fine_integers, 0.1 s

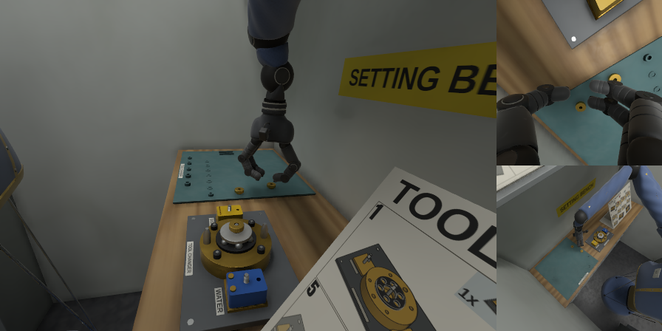R 737 -201 71, 0 0 -100, -57 82 0, 28, tips 0 -26 158, 15 25 160, -15 25 160. Camera 394 -649 328, 49 79 -37, 86 -51 5
73730,-20074,7093,9456,-29924,-32,2848,0,-2597,15806,1517,2497,16003,-1517,2504,16016

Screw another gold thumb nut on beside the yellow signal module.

76640,-17736,6220,13928,-28198,15,2817,0,-2612,15811,1517,2507,15995,-1517,2467,16005
